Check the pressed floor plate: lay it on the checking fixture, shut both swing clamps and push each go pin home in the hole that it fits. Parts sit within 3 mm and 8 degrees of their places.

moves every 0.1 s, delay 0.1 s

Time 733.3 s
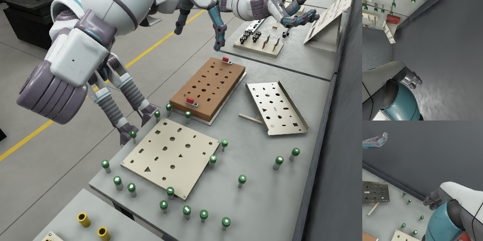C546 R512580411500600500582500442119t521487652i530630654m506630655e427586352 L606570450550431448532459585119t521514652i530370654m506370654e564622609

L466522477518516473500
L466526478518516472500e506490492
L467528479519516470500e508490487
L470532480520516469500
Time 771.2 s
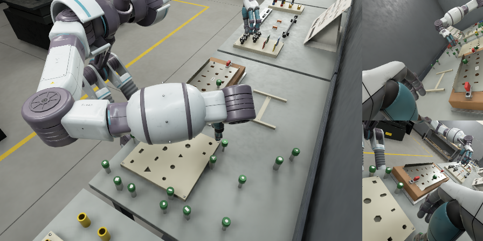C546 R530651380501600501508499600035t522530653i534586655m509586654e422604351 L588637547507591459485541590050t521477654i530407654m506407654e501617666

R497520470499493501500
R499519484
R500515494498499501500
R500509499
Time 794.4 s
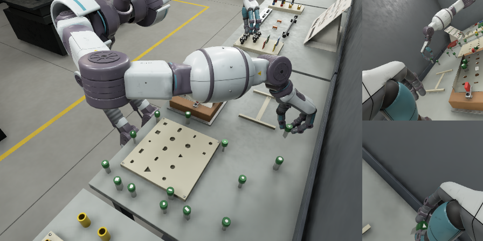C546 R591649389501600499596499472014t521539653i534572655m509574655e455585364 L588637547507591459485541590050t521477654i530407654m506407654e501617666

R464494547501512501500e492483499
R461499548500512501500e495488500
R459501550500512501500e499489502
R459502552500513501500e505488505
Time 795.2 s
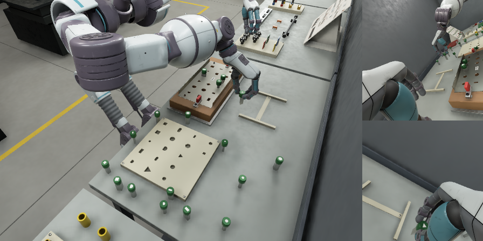C546 R557647432503600499579497439013t522539653i534572655m508574654e454573365 L588637547507591459485541590050t521477654i530407654m506407654e501617666

R463501550500513502500e531490523
R464501549499512501500e533491525
R464502548499512501500e535494527
R465502547500512502500e536487534
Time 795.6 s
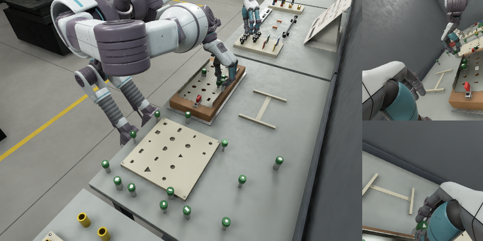C546 R541647453503600499566497425013t522539653i534572655m508574654e466569374 L588637547507591460485541590050t521477654i530407654m506407654e501617666

R467503545500511502500e534475540
R470505542499510502500e534481541
R472507538499509501500e531484541
R478509530500507501500e523481537
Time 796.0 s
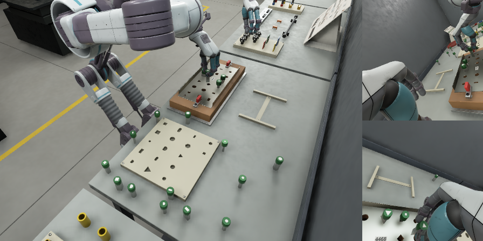C546 R527649472502600498553497416013t522539653i534572655m508574654e480562389 L588637547507591460485541590050t521477654i530407654m506407654e502617666

R484508521500505502500e516485529
R489508514500504502500
R493507509
R497506505500501501500
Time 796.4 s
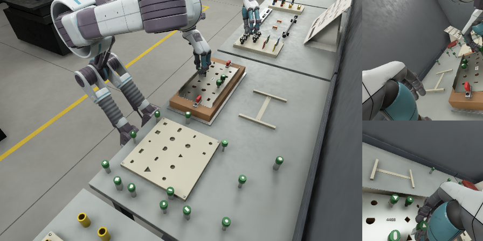C546 R521652480502600498547497412013t522539653i534572655m508574654e488557401 L588637547507591460485541590050t521477654i530407654m506407654e501617666

R499505502
hold
hold
hold
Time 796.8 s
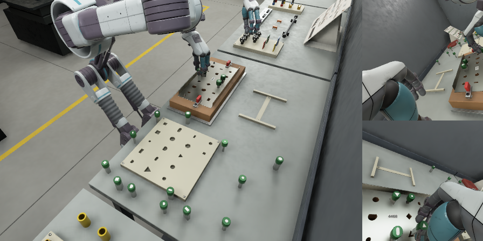C546 R520654481501600497547497412013t522539653i534572655m508574654e490559403 L588637547507591460485541590050t521477654i530407654m506407654e501617666

R500503500502499502500
R501506500503499503500
R501507500502499502500
R501506501
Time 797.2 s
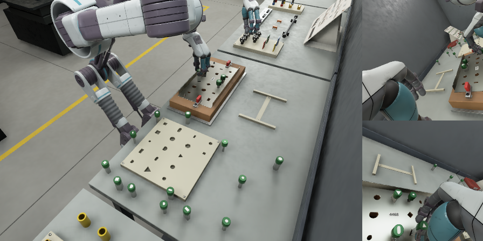C546 R520655481498600500548501412013t522539653i534572655m508574654e490560401 L588637547507591459485541590050t521477654i530407654m506407654e501617666

R500504502
R500503501
hold
R500501500
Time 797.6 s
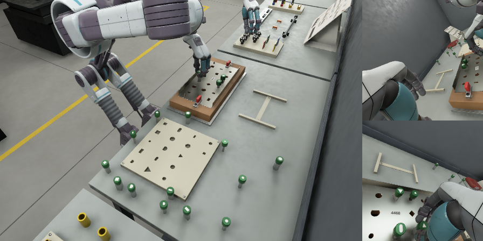C546 R521657481498600500548501412013t522539653i534572655m508574654e490562401 L588637547507591459485541590050t521477654i530407654m506407654e501617666

hold
hold
R500503500
R500507499
R500508499
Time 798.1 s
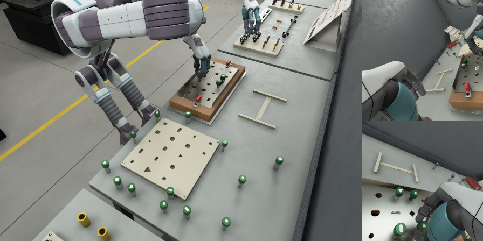C546 R521658481498600500548501412013t522539653i534572655m508574654e491562402 L588637547507591459485541590050t521477654i530407654m506407654e501617666

R500508499
R499506499
R499503500t501512497i498492498m500495498
R500501500t500504499i499497499m500498499
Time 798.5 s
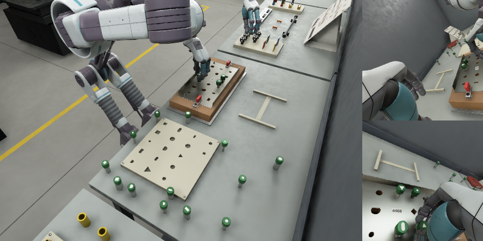C546 R521661481498600500548501412013t522539653i534572655m508574654e491564401 L588637547507591460485541590050t521477654i530407654m506407654e501617666

Rt500499500i500500499m500501500
Ri500501500
Rt500499500i500501500m500501500
Ri500501500m500501500
Rt500497500i500503500m500503500
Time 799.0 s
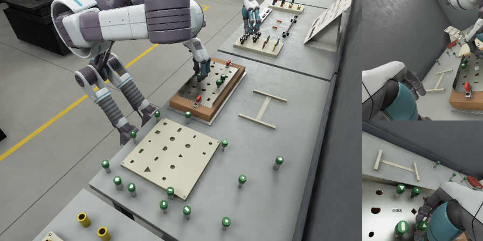C546 R521661481498600500548501412018t521537653i534574655m508576654e491565401 L588637547507591459485541590050t521477654i530407654m506407654e501617666

Rt500493500i500509500m500508500
Rt500490500i499513499m500510500
Rt500494500i500509499m501507500
Rt500498500i500504500
Rt500499501
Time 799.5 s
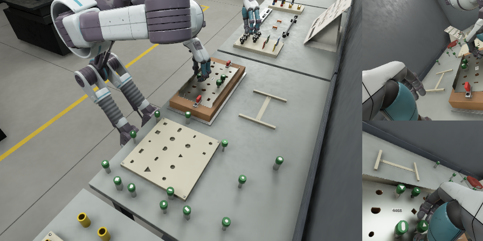C546 R521661481498600500548501412035t521530653i533586654m508585654e491565401 L588637547507591459485541590050t521477654i530407654m506407654e501617666

hold
Ri500499500
hold
Rt500498500
hold
R500499499
R499494498
R499487495
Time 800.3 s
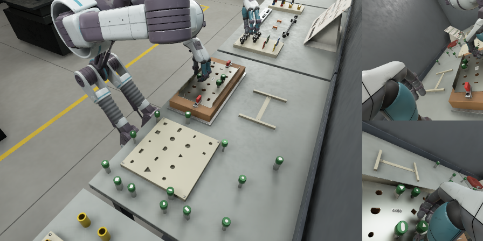C546 R521661480498600500548501412036t521530653i534586655m509586654e491565401 L588637547507591459485541590050t521477654i530407654m506407654e501617666

R498479484t500501500e481484483
R496476472e470481472
R495484456e460489460
R494495444500499500500e451497451
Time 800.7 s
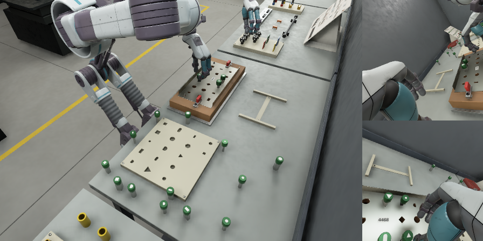C546 R519652472498600500548501412035t522530653i534585655m509586654e483559394 L588637547507591459485541590050t521477654i530407654m506407654e501617666

R493499438e444502449
R492499437500499500500e440503454
R492499438e438504459
R492498439e436506462
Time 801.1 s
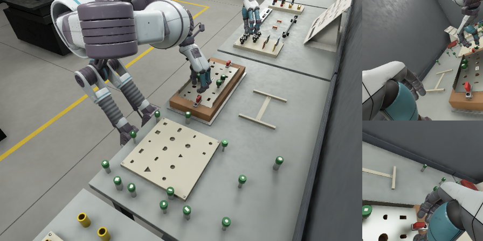C546 R516652445498600501550502413035t522530653i534585655m509586654e460559374 L588637547507591459485541590050t521477654i530407654m506407654e501617666

R491499438499499499500e434509467
R490500437e432511471
R491501436e433515475
R492502436e437516481
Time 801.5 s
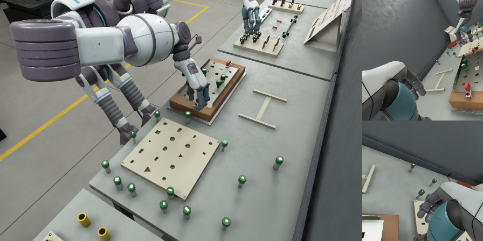C546 R512651418499600501551501414035t522530653i534585655m509586654e431563359 L588637547507591459485541590050t521477654i530407654m506407654e501618666

R493501437500499499500e438516486
R494500439e444515491
R493500439499499499500e448515494
R493501439e453516496
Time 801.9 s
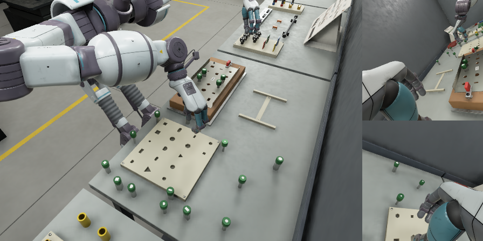C546 R509652390499600501552501414035t522530653i534585655m509586654e404570352 L588637547507591459485541590050t521477654i530407654m506407654e501617666

R494502440e460516498
R494504442e462525497
R492503443500499499500
R491502443
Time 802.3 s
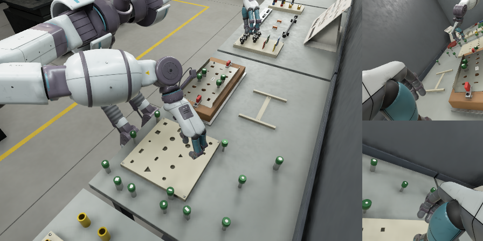C546 R506653364499600501552501415035t522530653i534585655m509586654e385578351 L588637547507591459485541590050t521477654i530407654m506407654e501617666

R492502444499499499500
R494505446e481509502
R494508447e486506502
R493510449e488505502
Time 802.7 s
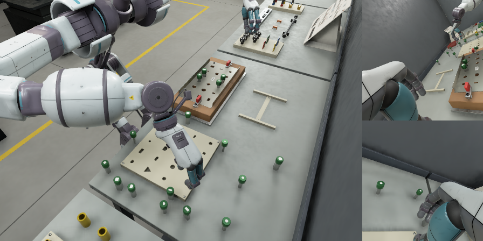C546 R502655340499600501554501416035t522530653i534585655m509586654e374584352 L588637547507591459485541590050t521477654i530407654m506407654e501617666

R495512458
R498513469499499499500
R500512482
R500510491
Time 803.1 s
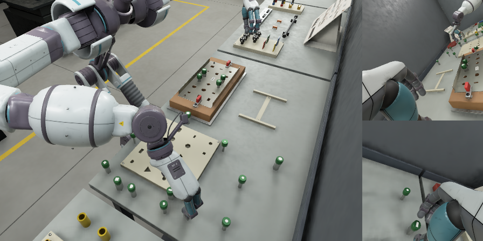C546 R500660323500600500554500416035t522530653i534585655m509586654e371587352 L588637547507591460485541590050t521477654i530407654m506407654e502618666

R500505497
hold
R500500501
hold
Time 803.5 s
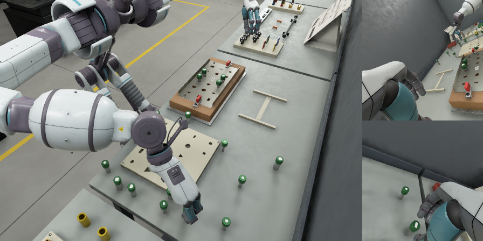C546 R500662322500600500554500416035t522530653i534585655m509586654e371588352 L588637547507591459485541590050t521477654i530407654m506407654e502618666

R501501500
R504503500
R507506500t500501500i500498500m500499500
R508510500t500505500i500495500m500496500
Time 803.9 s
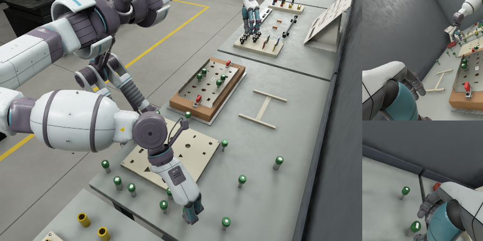C546 R501663322500600500554500416035t522530653i534585655m509586654e372588352 L588637547507591459485541590050t521477654i530407654m506407654e502618666

R506512499
R502511499t500504500i500495500m500496500
R500509499t500504500i500495500m500496500
R499506499i500495500m500496500
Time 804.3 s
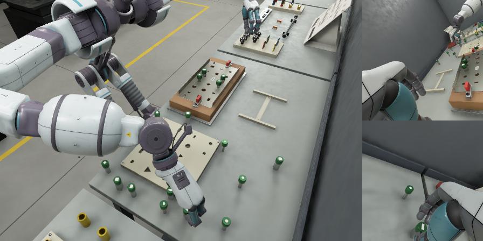C546 R503668321500600500554500416025t522535653i534580655m509581654e375589351 L588637547507591460485541590050t521477654i530407654m506407654e502618666

R499504500t500504500i500495500m500496500
R500503500t500504500i500495500m500496500
Rt499504500i500495500m500496500
Rt500501500i500499500m499500500
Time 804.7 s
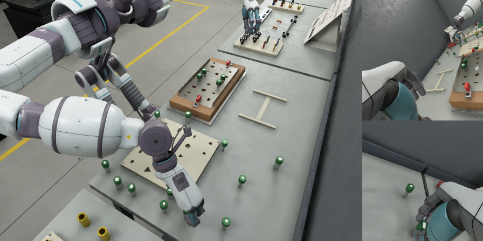C546 R503669321500600500554500416017t522538653i534574655m509577654e375590351 L588637547507591459485541590050t521477654i530407654m506407654e502618666

Rt500507498i499497499m500498499
Rt501514495i498494497m500495497
Rt502518494i498492497m500492497
Rt502516495
R499495500t502516495i499491497m499492497
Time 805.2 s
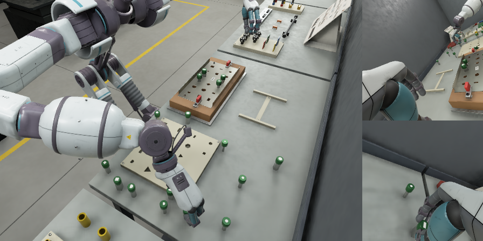C546 R503669321500600500554500416014t522540653i534574654m509576654e375590351 L588637547507591459485541590050t521477654i530407654m506407654e502618666

R499488501e497494501
R500476503500499500500e498492501
R502466509500496500500e496490502 Le500499500
R506464524500490500500
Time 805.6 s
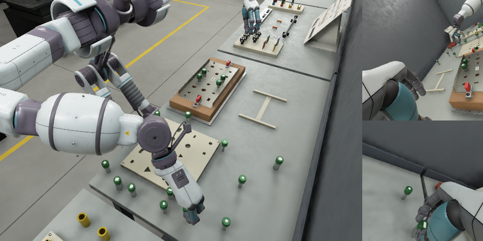C546 R503664322500600500555500416013t522541652i534573654m509576654e374588351 L588636547507591459485541590050t521477654i530407654m506407654e501617666

R509467539500484501500
R512474551500478500500
R512488558500474500500e497496501
R511497562501473500500e500497500
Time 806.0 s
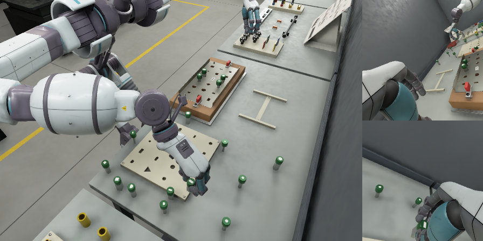C546 R507650337500600499572499431013t522541652i534573654m509576654e372585352 L588637547507591459485541590050t521477654i530407654m506407654e501617666

R511500565501472500500e505495500
R513502565501472500500e510497498
R514501565501472499500e516496498
R514500564501472499500e520492498
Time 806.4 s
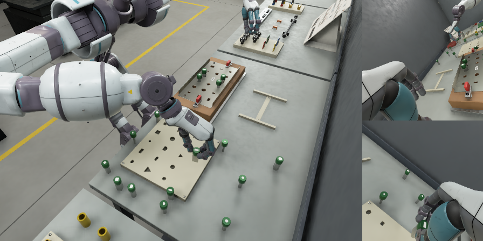C546 R512650364500600499594500465013t522541652i534573654m509576654e374584352 L588637547507591460485541590050t521477654i530407654m506407654e501617666

R513502564501472500500e524494497
R514499563502472500500e529494497
R515498563502472499500e534493498
R515498562502472499500e537491499
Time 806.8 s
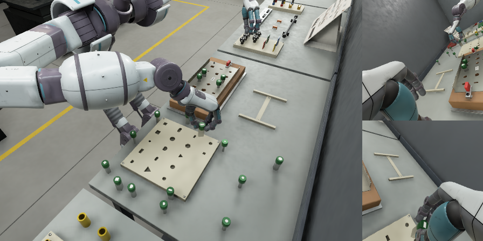C546 R518650392501600499600499507013t522541652i534573654m509576654e384580351 L588637547507591460485541590050t521477654i530407654m506407654e501617666

R514499561501473500500e542492500
R513500561501473500500e543496500
R512502561502474500500e546498502
R510504556502476500500e546500504
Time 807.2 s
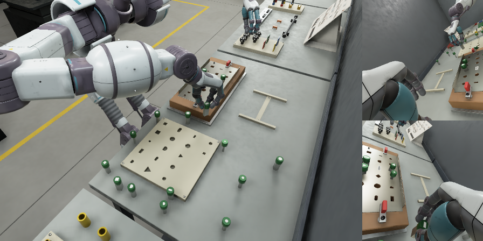C546 R524649418502600499589499546013t522541652i534573654m509576654e402577351 L588637547507591460485541590050t521477654i530407654m506407654e501617666

R509505549501478500500
R507506538501483499500
R505506528502488500500
R503505519502492500500
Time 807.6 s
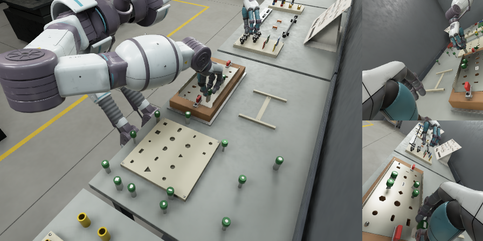C546 R528651439502600500570499571013t522541652i534573654m509576654e420577352 L589637547507591460485541590050t521477654i530407654m506407654e501617666

R503504513501495500500e514503503
R502505507500497500500e507500501
R501504504e503501500
Re501501500
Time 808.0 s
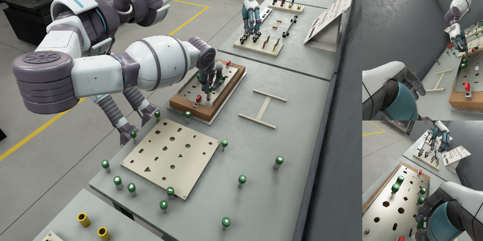C546 R529654445501600501563498577013t522541652i534573654m509576654e426579353 L588637547507591460485541590050t521477654i530407654m506407654e501617666

R500501500501500500500
hold
R500500500
hold
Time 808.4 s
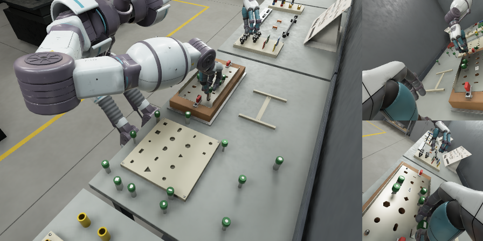C546 R529654446501600502563498577013t522541652i534573654m509576654e427580353 L588637547507591459485541590050t521477654i530407654m506407654e501617666

hold
R499502500500500498500
R499503500500500497500
R500504500
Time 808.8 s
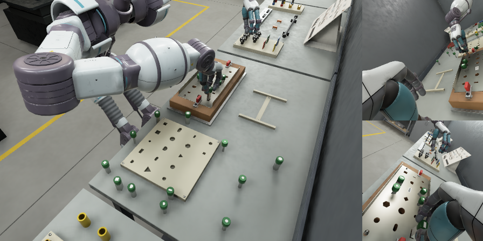C546 R529655446503600502563496577013t522541652i534573654m509576654e426580353 L588637547507591459485541590050t521477654i530407654m506407654e501617666

R501504501
R501504501
R501503501
hold
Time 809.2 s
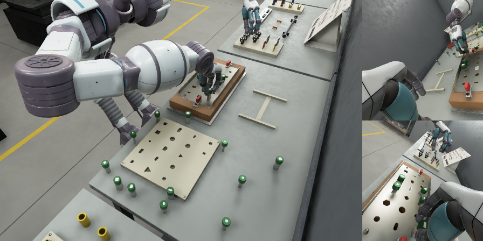C546 R529657446504600502563496577013t522541652i534573654m509576654e426581353 L588637547507591459485541590050t521477654i530407654m506407654e501617666

hold
hold
R500501500
R500503500
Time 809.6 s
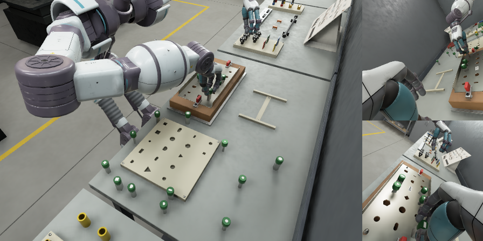C546 R529657446504600502563496577013t522541652i534573654m509576654e426581353 L588637547507591459485541590050t521477654i530407654m506407654e501617666

R500503500
R500502500
R500501500
R500501500
